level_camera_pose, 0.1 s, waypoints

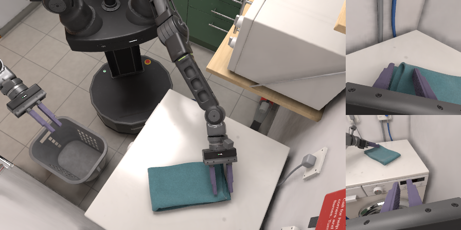R -386 797 347, 68 47 -56, -56 -16 -81, 18. L 185 920 165, 11 48 -87, -99 3 -11, 44. Camera 1810, 1 90 44, 100 -1 0
R404699337568547444444484419018 L546730291511548413401503489044

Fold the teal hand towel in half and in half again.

L546732291511548413401502489044
